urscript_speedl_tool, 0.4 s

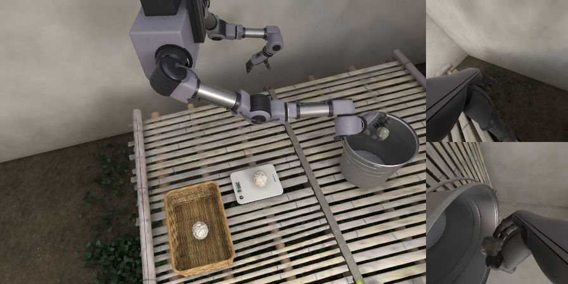R 544 1034 739, 75 61 -24, 31 0 95, 42, tips 16 17 124, 23 73 125, 5 74 126, -13 67 122, -32 68 110. L 126 1221 1395, 8 100 5, 97 -7 -23, 96, tips 15 12 123, 26 -105 124, 5 -106 125, -16 -106 122, -40 -102 103. Base. Camera 1322, -10 81 58, 99 12 0

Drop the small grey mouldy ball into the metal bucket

speedl(in_tool([0.000, 0.000, 0.000, 0.00, 0.00, 0.00]), a=5) # right
rq_move(139) # right
set_thumb([-0.002, -0.035, 0.006]) # right
set_index([0.003, 0.020, 0.004]) # right
set_middle([0.000, 0.020, 0.004]) # right
set_ring([0.000, 0.000, 0.000]) # right
set_little([0.000, 0.004, 0.000]) # right
speedl(in_tool([0.000, 0.000, 0.000, 0.00, 0.00, 0.00]), a=5) # left
rq_move(0) # left
set_thumb([0.000, 0.000, 0.000]) # left
set_index([0.000, 0.000, 0.000]) # left
set_middle([0.000, 0.000, 0.000]) # left
set_ring([0.000, 0.000, 0.000]) # left
set_little([0.000, 0.000, 0.000]) # left
set_base([0.000, 0.000, 0.000])
